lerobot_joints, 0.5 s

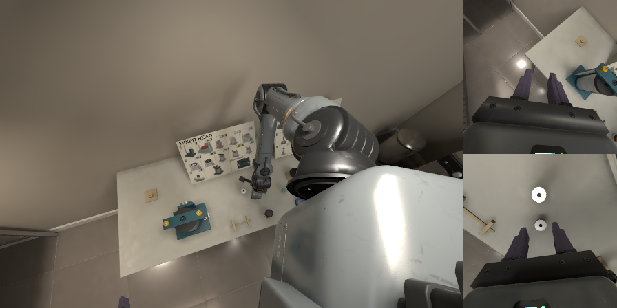R joints 32 56 -123 98 -3 -37 -71, 103 -327 72, 3 0 -100, 1 -100 0, 48. L joints 67 59 -105 118 -23 -40 -79, 470 197 344, 55 -22 -81, -36 -93 0, 34. Torso joints 737. Camera 174 -61 1049, 10 -43 -90, -97 -22 0
{"right_j1.pos": 32.3, "right_j2.pos": 55.5, "right_j3.pos": -123.2, "right_j4.pos": 97.5, "right_j5.pos": -2.6, "right_j6.pos": -36.7, "right_j7.pos": -70.7, "right_grip.pos": 51, "left_j1.pos": 67.1, "left_j2.pos": 58.7, "left_j3.pos": -104.9, "left_j4.pos": 117.8, "left_j5.pos": -23.4, "left_j6.pos": -40.1, "left_j7.pos": -79.5, "left_grip.pos": 36, "t1.pos": 736.6}

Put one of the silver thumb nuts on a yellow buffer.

{"right_j1.pos": 31.0, "right_j2.pos": 54.0, "right_j3.pos": -122.9, "right_j4.pos": 94.9, "right_j5.pos": -3.6, "right_j6.pos": -35.3, "right_j7.pos": -69.3, "right_grip.pos": 51, "left_j1.pos": 67.1, "left_j2.pos": 58.6, "left_j3.pos": -104.9, "left_j4.pos": 117.8, "left_j5.pos": -23.4, "left_j6.pos": -40.2, "left_j7.pos": -79.5, "left_grip.pos": 36, "t1.pos": 736.6}
